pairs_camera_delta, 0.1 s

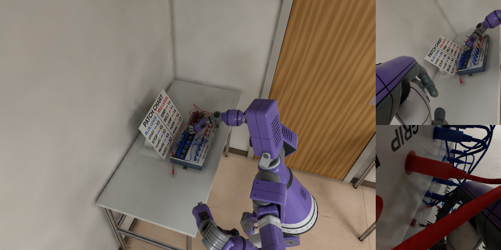R 7 24 1946, -79 1 62, -48 61 -62, 1, tips 16 34 107, 20 55 109, 7 45 63, -10 43 56. L 59 379 1112, -7 50 86, 29 84 -46, 10, tips 18 -29 106, 18 -65 107, 6 -43 75, -10 -40 66. Base. Camera 1466, -1 -71 -70

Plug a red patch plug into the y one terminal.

R: position x=+1 y=+8 z=+9 rotation rx=+0.0 ry=+0.1 rz=-0.1 grip=-1 thumb thumb_x=+3 thumb_y=+18 thumb_z=-10 index index_x=+2 index_y=-17 index_z=-12 middle middle_x=+0 middle_y=+0 middle_z=+1 ring ring_x=+0 ring_y=+0 ring_z=+1 | L: position x=+0 y=-1 z=+1 grip=-1 thumb thumb_x=-1 thumb_y=+0 thumb_z=+0 index index_x=+0 index_y=+0 index_z=+0 middle middle_x=+0 middle_y=+0 middle_z=-1 ring ring_x=+0 ring_y=+0 ring_z=+0 | base forward=+0 left=+0 turn_left=+0.0
